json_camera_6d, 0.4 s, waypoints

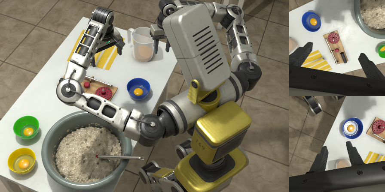R 75 -202 1573, -8 73 68, -95 15 -27, 44. L -151 -154 1437, -3 60 80, -83 43 -35, 110. Base. Camera 1403, 3 -60 -80
{"right": {"position": [0.075, -0.202, 1.573], "rotation": [0.300, 0.671, -0.678, -0.951, 0.149, -0.272], "gripper": 0.044}, "left": {"position": [-0.151, -0.154, 1.437], "rotation": [0.556, 0.676, -0.483, -0.831, 0.432, -0.352], "gripper": 0.110}, "base": [0.000, 0.000, 0.000]}

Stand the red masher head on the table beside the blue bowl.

{"right": {"position": [-0.034, -0.171, 1.610], "rotation": [-0.099, 0.509, -0.855, -0.972, -0.234, -0.027], "gripper": 0.044}, "left": {"position": [-0.151, -0.153, 1.438], "rotation": [0.556, 0.676, -0.484, -0.831, 0.432, -0.352], "gripper": 0.110}, "base": [0.000, 0.000, 0.000]}
